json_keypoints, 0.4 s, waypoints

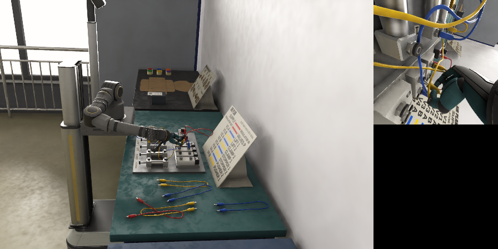R 456 -243 84, 86 -8 -50, 11 99 4, 1, tips 14 29 90, 15 47 92, 6 38 53. Base. Camera 295 -1745 832, 11 92 -39, 99 -9 6
{"arm": {"points": [352.0, -233.5, 143.4, 454.6, -253.0, 83.3, 456.9, -232.6, 84.2], "thumb": [13.9, 29.0, 89.9], "index": [15.4, 46.7, 92.4], "middle": [5.6, 37.6, 52.8]}, "base": [0.0, 0.0, 0.000]}

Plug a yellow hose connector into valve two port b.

{"arm": {"points": [350.0, -232.9, 140.3, 452.6, -252.5, 80.4, 454.9, -232.2, 81.2], "thumb": [16.0, 37.5, 86.4], "index": [17.4, 37.2, 86.9], "middle": [5.6, 37.6, 52.7]}, "base": [0.1, 0.0, 0.000]}
